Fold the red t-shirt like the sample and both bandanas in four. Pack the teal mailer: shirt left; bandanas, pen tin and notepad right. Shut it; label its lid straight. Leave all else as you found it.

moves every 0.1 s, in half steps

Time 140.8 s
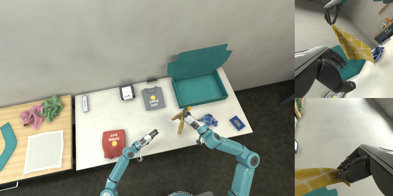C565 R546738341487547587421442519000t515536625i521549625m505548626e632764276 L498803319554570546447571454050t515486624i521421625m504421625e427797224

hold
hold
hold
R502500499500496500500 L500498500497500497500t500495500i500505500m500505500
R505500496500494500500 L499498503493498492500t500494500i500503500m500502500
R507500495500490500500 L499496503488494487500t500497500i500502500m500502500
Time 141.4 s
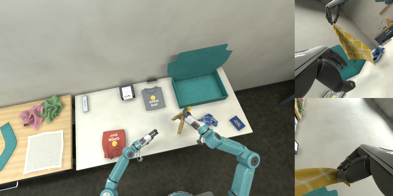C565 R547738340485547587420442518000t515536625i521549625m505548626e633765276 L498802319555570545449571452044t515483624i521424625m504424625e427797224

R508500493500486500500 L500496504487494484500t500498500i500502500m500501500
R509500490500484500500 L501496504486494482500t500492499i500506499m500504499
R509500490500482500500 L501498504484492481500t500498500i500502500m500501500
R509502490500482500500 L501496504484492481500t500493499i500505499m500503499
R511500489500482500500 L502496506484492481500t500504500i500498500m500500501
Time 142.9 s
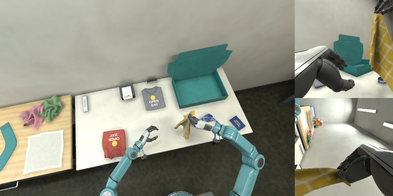C565 R552739331448547571421442480000t515536625i521549625m505548626e645774275 L502799322580551532498555416040t515481624i521426625m504426626e428793225

R510502487500482500500 L509498505484492481500
R508502488500482500500 L507498506484492481500
R508502488500484500500 L507498506484492481500
R510502487500482500500 L509498505486494482500
R510500487500480500500 L510498504484502483500
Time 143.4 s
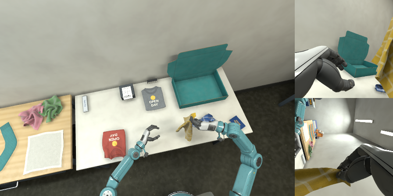C565 R555739327437547562425442467000t515536625i521549625m505548626e644778276 L505798324586541530512541410040t515481624i521426625m504426626e429788226

R510502487500478500500e493508505 L511498506484510483500e505530513
R510502487500476500500 L510498509485514484500e509546518
R510502487500476500500 L512500508485514484500e512546519
R509502485500476500500 L514498507487514484500e517540521
R509504485500476500500 L515498509487514484500e520538522
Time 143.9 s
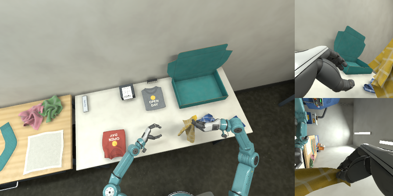C565 R557740323425546547434442452000t515536625i521549625m505548626e641780278 L508797325594530515507526404040t515481624i521426625m504426626e432798231

R509504485500474500500 L517498510485514484500e523536525
R510506487499474498500 L519500510484514483500e526536526
R510504487499476498500 L519500510484514483500e528534526
R509502485500476500500 L518500508485516484500e530530527
R509504485500476500500 L521500509487516484500e530524527
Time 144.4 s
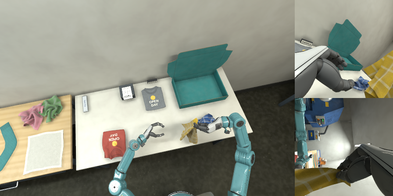C565 R559741318416547529447442438000t515536625i521549625m505548626e636780280 L513796327599517498496512401040t515481624i521426625m504426626e439807238

R509504485500476500500 L523500510487514484500e532524526
R508504484500476500500 L523500510485512484500e534526525
R507504486499478498500 L521500509486512486500e535524523
R506502489499484498500 L516500507488510487500e529518518
R505500491500488500500 L510500504493508492500e520514513
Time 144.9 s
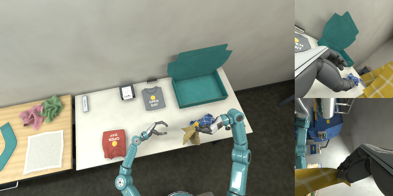C565 R561742314412547511460442429000t515536625i521549625m505548626e631779281 L519796328599502485485501401040t515481624i521426625m504426626e447813244

R502500495 L507500501496504495500e512508508
hold
hold
L500500500
hold
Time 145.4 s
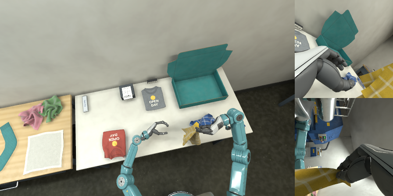C565 R562742313412547509462442428000t515536625i521549625m505548626e630779282 L519796329599500483483500401040t515481624i521426625m504426626e449814245

hold
hold
hold
hold
hold
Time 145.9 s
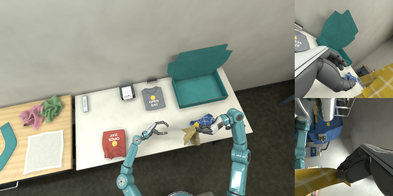C565 R562742313412547509462442428000t515536625i521549625m505548626e630779282 L519796329599500484484500401040t515481624i521426625m504426626e449814245

hold
hold
hold
hold
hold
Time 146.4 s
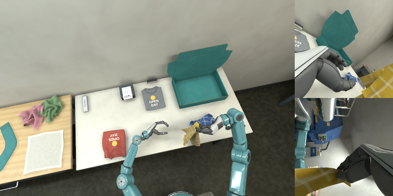C565 R562742313412547509462442428000t515536625i521549625m505548626e630779282 L519796329599500484484500401040t515481624i521426625m504426626e449814245

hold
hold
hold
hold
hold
